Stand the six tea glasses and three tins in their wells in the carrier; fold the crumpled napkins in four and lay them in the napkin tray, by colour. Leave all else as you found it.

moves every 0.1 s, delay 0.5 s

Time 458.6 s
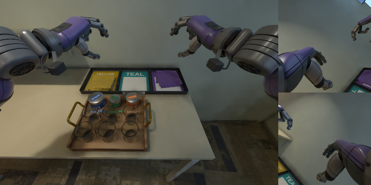C546 R531539350470570565471428563060t515510624i523584625m506584625r490540566e613548263 L465539346532570564468571438060t514491624i524416625m506416625r490460566e386553262 E500546

B498534500
B498535499
B498535500
B497536500
B497536500
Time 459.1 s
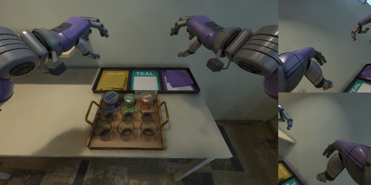C546 R531539350470570565471428563060t515510624i523584625m506584625r490540566e614548263 L465539346532570564468571438060t514491624i524416625m506416625r490460566e387553262 E500546

B497538500
B497538500
B497539500
L500500500 B497539500
B497540500
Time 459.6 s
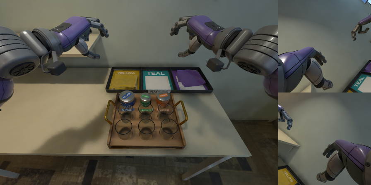C546 R531539350470570565471428563060t515510624i523584625m506584625r490540566e614548263 L465539346532570564468571438060t514491624i524416625m506416625r490460566e387553262 E500546

B497540500
B498540500
B498540501
B497541501
B497541500
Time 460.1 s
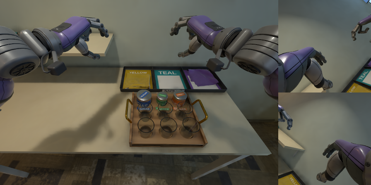C546 R531539350470570565471428563060t515510624i523584625m506584625r490540566e614548263 L465539346532570564468571438060t514491624i524416625m506416625r490460566e387553262 E500546

B497541500
B497541500
B497541500
B497542500
B497541500
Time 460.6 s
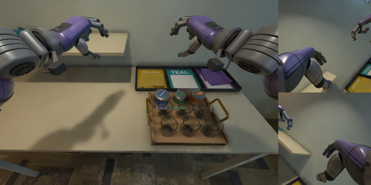C546 R531539350470570565471428563060t515510624i523584625m506584625r490540566e614548263 L465539346532570564468571438060t514491624i524416625m506416625r490460566e387553262 E500546

B497541500
B497540500
B497541500
B497541500
B497541500
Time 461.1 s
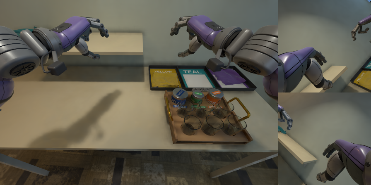C546 R531539350470570565471428563060t515510624i523584625m506584625r490540566e612548263 L465539346532570564468571438060t514491624i524416625m506416625r490460566e385553262 E500546

B497541500
B497540500
B497539500
B497539500
B497539500
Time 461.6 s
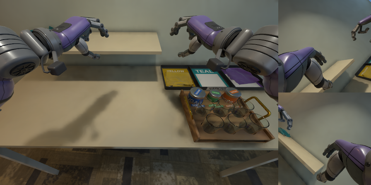C546 R531539350470570565471428563060t515510624i523584625m506584625r490540566e612548263 L465539346532570564468571438060t514491624i524416625m506416625r490460566e385553262 E500546

B498539500
B498538500
B497538500
B497536500
B497536500
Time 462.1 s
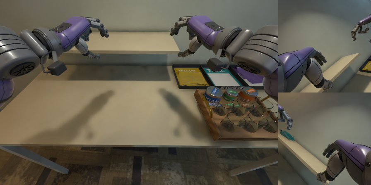C546 R531539350470570565471428563060t515510624i523584625m506584625r490540566e612548263 L465539346532570564468571438060t514491624i524416625m506416625r490460566e385553262 E500546

B497535501
B498536501
B498535500
B498534499
B497532500
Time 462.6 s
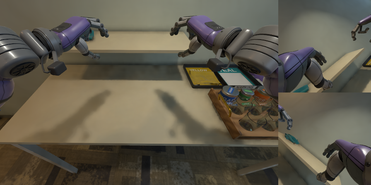C546 R531539350470570565471428563060t515510624i523584625m506585625r490540566e612548263 L465539346532570564468572438060t514491624i524416625m506416625r490460566e385553262 E500546

B497532500
B498531500
B498531500
B498530500
B498528500
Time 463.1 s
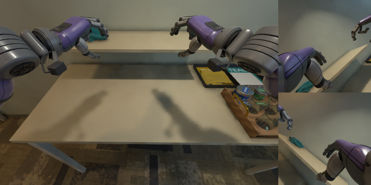C546 R531539350470570565471428563060t515510624i523584625m506584625r490540566e614548263 L465539346532570564468571438060t514491624i524416625m506416625r490460566e387553262 E500546

B498527500
B498527500
B498525500
B498524500
B499523500
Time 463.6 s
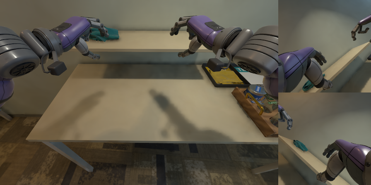C546 R531539350470570565471428563060t515510624i523584625m506585625r490540566e612548263 L465539346532570564468571438060t514491624i524416625m506416625r490460566e385553262 E500546

B499522500
B498522500
B498520500
B499519500
B499517501
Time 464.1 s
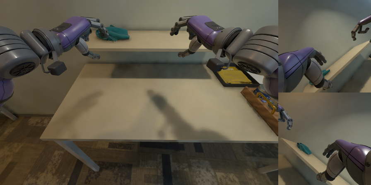C546 R531539350470570565471428563060t515510624i523584625m506584625r490540566e612548263 L465539346532570564468571438060t514491624i524416625m506416625r490460566e385553262 E500546

B499516501
B499515500
B499514499
B499513500
B499512500
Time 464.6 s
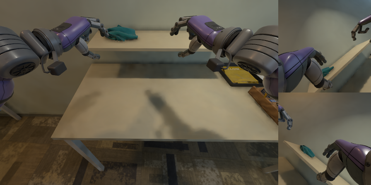C546 R531539350470570565471428563060t515510624i523584625m506584625r490540566e613548263 L465539346532570564468572438060t514491624i524416625m506416625r490460566e386553262 E500546

B499510500
B499508500
B500507500
B500507500
B500505500
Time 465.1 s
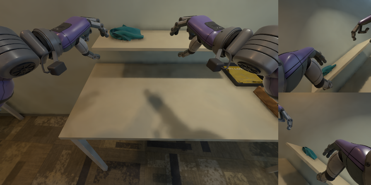C546 R531539350470570565471428563060t515510624i523584625m506584625r490540566e612548263 L465539346532570564468571438060t514491624i524416625m506416625r490460566e385553261 E500546

B499504500
hold
hold
hold
hold
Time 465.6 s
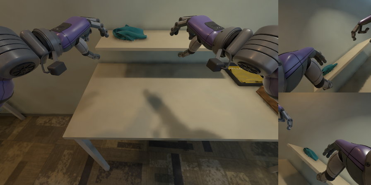C546 R531539350470570565471428563060t515510624i523584625m506584625r490540566e612548263 L465539346532570564468571438060t514491624i524416625m506416625r490460566e385553261 E500546

hold
hold
B503499500
B513497500
B528493500
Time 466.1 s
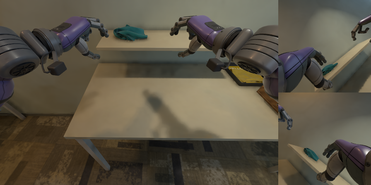C546 R531539350470570565471428563060t515510624i523584625m506584625r490540566e612548263 L465539346532570564468571438060t514491624i524416625m506416625r490460566e385553261 E500546

B541490500
B548488500
B549488500
B542490500
B529493500
B512497500
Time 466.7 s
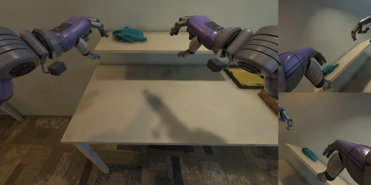C546 R531539350470570565471428563060t515510624i523584625m506584625r490540566e612548263 L465539346532570564468572438060t514491624i524416625m506416625r490460566e385553262 E500546

hold
hold
hold
hold
hold
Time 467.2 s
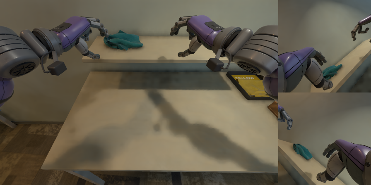C546 R531540350470570565471429564060t515510624i523584625m506585625r490540566e611548261 L465539346532570563468571437060t514491624i524416625m506416625r490460566e385553260 E500546

hold
hold
hold
hold
L504501509
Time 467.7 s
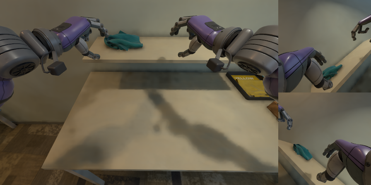C546 R531539350470570565471428563060t515510624i523584625m506585625r490540566e612548262 L465539346532570564468571438060t514491624i524416625m506416625r490460566e385553261 E500546

L508501518
L511502527
L513502533
L514502535
L514501535
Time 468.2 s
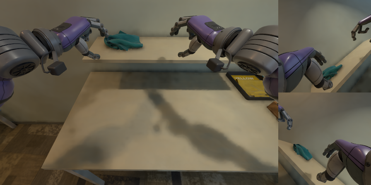C546 R531539350470570565471428563060t515510624i523584625m506584625r490540566e612548263 L466539348532570564468572438060t514491624i524416625m506416625r490460566e386554263 E500546

L515501536
L514502536
L514502537
L514503537
L514505536
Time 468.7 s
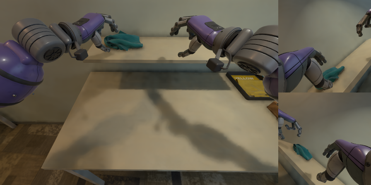C546 R531539350470570565471428563060t515510624i523584625m506585625r490540566e612548263 L473540365533570563468571437060t514491624i524416625m506416625r490460566e397557276 E500546

L513508534e522493516
L510513528
L506517520
L504518512
L502516506
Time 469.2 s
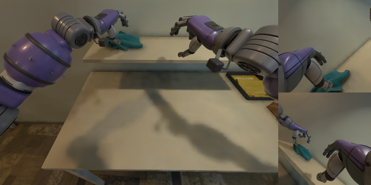C546 R531539350470570565471428563060t515510624i523584625m506585625r490540566e612548263 L480541383533570563468571437060t514491624i524416625m506416625r490460566e409555286 E500546

L500509502
hold
hold
L500500500t501500500
hold
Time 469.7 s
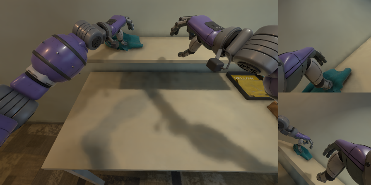C546 R531539350470570565471428563060t515510624i523584625m506585625r490540566e612548263 L485549394533570563468571438060t514491624i524416625m506416625r490460566e418554292 E500546

L500496497
L500493494
L500495490
L501500488
L501505491
L501507495
L500505498
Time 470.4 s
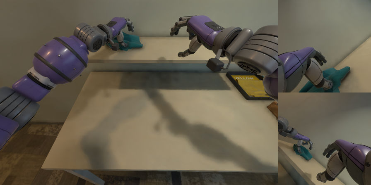C546 R531539350470570565471428563060t515510624i523584625m506585625r490540566e612548263 L485549394533570564468572438060t515491624i524416625m506416625r490460566e418556291 E500546

hold
hold
hold
hold
L500502500
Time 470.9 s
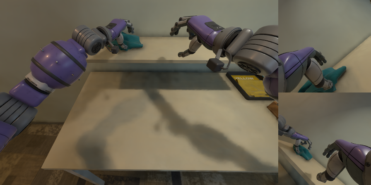C546 R531539350470570565471428563060t515510624i523584625m506585625r490540566e612548263 L485551389532570564468571438060t515491624i524416625m506416625r490460566e416559289 E500546

L500503500
hold
L501501499
L501501496
L501502493
L501502490
L501502489t499501500
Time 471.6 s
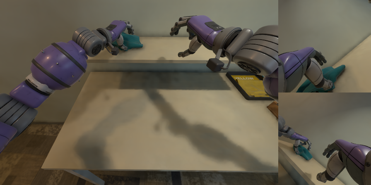C546 R531539350470570565471428563060t515510624i523584625m506584625r490540566e612548263 L485551389532570564468571438060t515491624i524416625m506416625r490460566e416559289 E500546

L501501489
L501501489t500503500
L501501488
L502501488t500504500
L502501489t500504500
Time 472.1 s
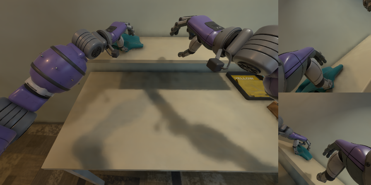C546 R531539350470570565471428563060t515510624i523584625m506585625r490540566e612548263 L485552385532570564468572438058t515489624i524416625m506416625r490460566e415562287 E500546

L501501489t500505500
L501501488
L501501488t501505500
L502501489t501506500
L502501490t501506500
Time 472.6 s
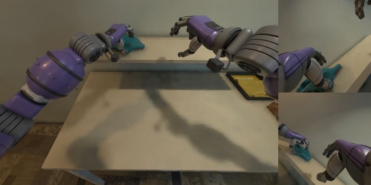C546 R531539350470570565471428563060t515510624i523584625m506584625r490540566e612548263 L486552379532570564468572438057t514488624i524416625m506416625r490460566e413564285 E500546

L502501491t501506500
L501501493
L501502495t501506500
L501502496t501507500
hold
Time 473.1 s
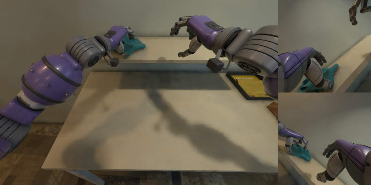C546 R531539350470570565471428563060t515510624i523584625m506584625r490540566e612548263 L487552373532570564468572438058t515489624i524416625m506416625r490460566e412567282 E500546

hold
Lt500507500
hold
L500498502
L500492504
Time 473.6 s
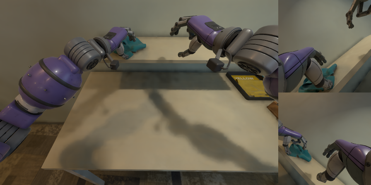C546 R531539350470570565471428563060t515510624i523584625m506584625r490540566e612548263 L487552370532570564468572438059t515490624i524416625m506416625r490460566e411568281 E500546

L500490508
L500492515t500499500
L500499516t500495500
L500505512
L500507506
hold
L500501500t500499500
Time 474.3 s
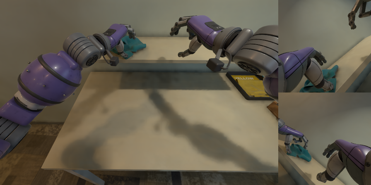C546 R531539350470570565471428563060t515510624i523584625m506585625r490540566e612548263 L487549371532570564468571438065t515496624i524416625m506416625r490460566e412566283 E500546

hold
hold
L500501500
L500503500
L500503500
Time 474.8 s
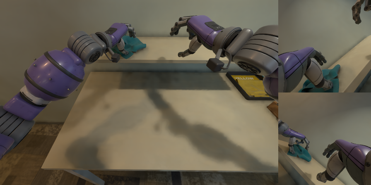C546 R531539350470570565471428563060t515510624i523584625m506584625r490540566e612548263 L487550377532570564468571438061t515492624i524416625m506416625r490460566e413565284 E500546

L500502500
L500501499
L500502497
L500501494
L501501492
L501501491t500503500
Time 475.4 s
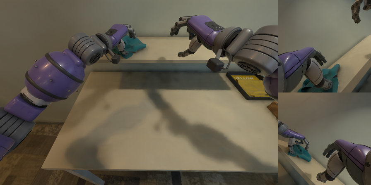C546 R531539350470570565471428563060t515510624i523584625m506584625r490540566e612548263 L487551377532570564468571438059t515490624i524416625m506416625r490460566e414566284 E500546

L500501490
L500501491
L501501493t500504500
L501501494
L500501495
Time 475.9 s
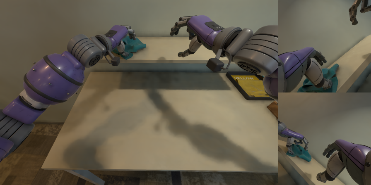C546 R531539350470570565471428563060t515510624i523584625m506585625r490540566e612548263 L487552373532570564468572438058t515489624i524416625m506416625r490460566e413567282 E500546

L500501497t500505500
hold
Lt500506500
L500501500
hold
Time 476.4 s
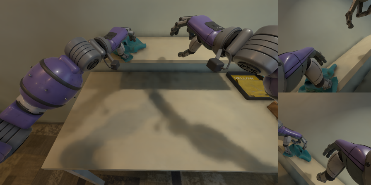C546 R531539350470570565471428563060t515510624i523584625m506585625r490540566e612548263 L488552369532570564468572438058t515489624i524416625m506416625r490460566e412568281 E500546

L500499500t500506500
L500494501t500507500
L497488500
L493484499t500501499
L488485498t500497500
L484488497t500496500
L483492496
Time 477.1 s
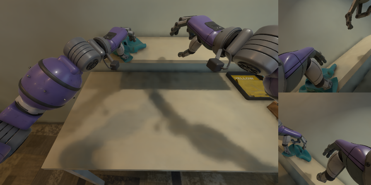C546 R531539350470570565471428563060t515510624i523584625m506584625r490540566e612548263 L487551369532570564468571438062t515493625i524416625m506416625r490460566e411568281 E500546

L485494496t500498500
L487495497
L490496498
L493497499
hold
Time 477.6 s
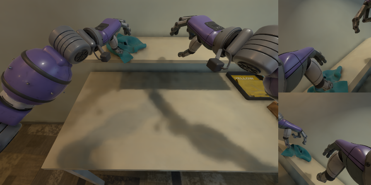C546 R531539350470570565471428563060t515510624i523584625m506585625r490540566e612548263 L482544368532570564468571438061t515492624i524416625m506416625r490460566e407564281 E500546

hold
hold
B496502500
B485507500
B471514500
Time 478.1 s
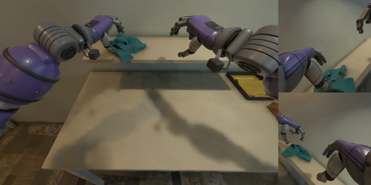C546 R531539350470570565471428563060t515510624i523584625m506584625r490540566e612548263 L476542367532570564468571438060t515491624i524416625m506416625r490460566e402562278 E500546

B459521500
B454523500
B456522500
B465518500
B479511500
hold
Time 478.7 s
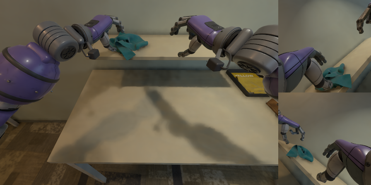C546 R531539350470570565471428564060t515510624i523584625m506585625r490540566e612548264 L476542366532570563468571437060t515491624i524416625m506416625r490460566e403561279 E500546

hold
hold
hold
hold
hold
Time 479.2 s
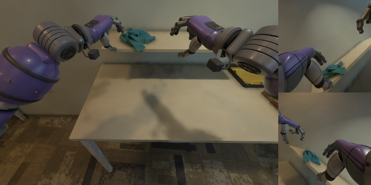C546 R531539350470569566471428563060t515510624i523584625m506584625r490540566e612548264 L476542367533570564468572438060t515491624i524416625m506416625r490460566e403562279 E500546

hold
L501501500499498497500
L501502499499496493500t500499500m500501500
L501504499498493489500
L502504500498492486500i500501500
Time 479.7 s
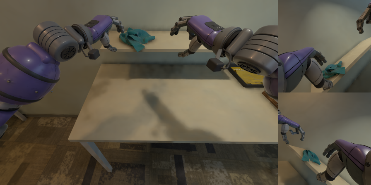C546 R531539350470570565471428563060t515510624i523584625m506585625r490540566e612548263 L476542367532570564468572438060t515491624i524416625m506416625r490460566e402562278 E500546

L502504500498492485500t500499500
L502504499498491485500
L502505499498491486500t500499500m500501500
L502505499497491485500i500501500m500501500
L502505500497490485500t500495500i500503500m500502500r500500499
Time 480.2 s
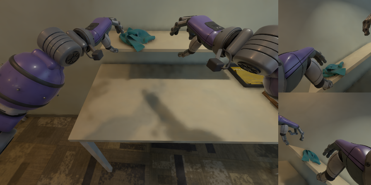C546 R531539350470570565471428563060t515510624i523584625m506585625r490540566e612548263 L477543366536567565482573434059t515490624i524416625m506417625r490460566e405566277 E500546

L502505500498490485500t500498500i500502500r500499500
L503505499498491485500t500496500i500502500m500502500r500500499
L502504499498491485500t500499500m500501500r500500501
L502504500498491485500t500501500i500500501e527514494
L503505500497491486500t500501500e526511495
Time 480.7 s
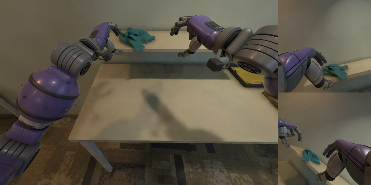C546 R531539350470570565471428563060t515510624i523584625m506585625r490540566e612548263 L478545366544558569518569430056t515489624i524418625m506418625r490460566e419582274 E500546

L503505500497491485500e524509496
L503504500498491485500t500499500e518506497
L503504500498491485500i500501499m500501500e514503499
L503504499497491485500i500500499m500501500e513501500
L504505500497491485500t500495500i500502500m500503500r500500499e512501501
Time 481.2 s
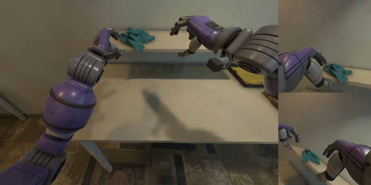C546 R531539350470570565471428563060t515510624i523584625m506584625r490540566e612548263 L479547366547549574545558433052t515487624i524419626m506419625r490460566e431589271 E500546

L504505501497492485500t499500500i500500501m500501500e511500502
L505506501496494485500t500496500i500503500m500502500e509498504
L506507502495496484500t500501500i500501500m500501500e506497504
L507507502495496484500e505497505
L507507503495496483500t500501500i500501500e505496506
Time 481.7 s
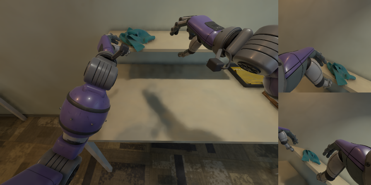C546 R531539350470570565471428563060t515510624i523584625m506585625r490540566e612548263 L481549366547539579571538440051t515486624i524420625m506420625r490460566e441593269 E500546

L507507503494496483500e505496506
L507507503495497484500e505496506
L507507504495497484500t500499500e504496506
L507506504495496484500e504495506
L507506504495496484500t500495500i500503500m500502500e504494506
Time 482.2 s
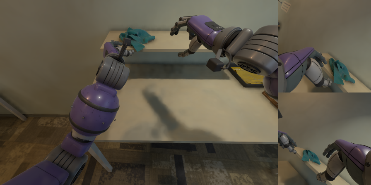C546 R531539350470570565471428563060t515510624i523584625m506584625r490540566e612548263 L484552367549531582584510446047t515484624i524422626m506422625r490460566e446592271 E500546

L508507504494496484500t500499500i500501500e504495506
L507506504494497484500t500496500i500502500m500502500e503495506
L507506503495497484500t500501500e503496505
L507506503495496483500e508498503
L507506504495496483500t500501500
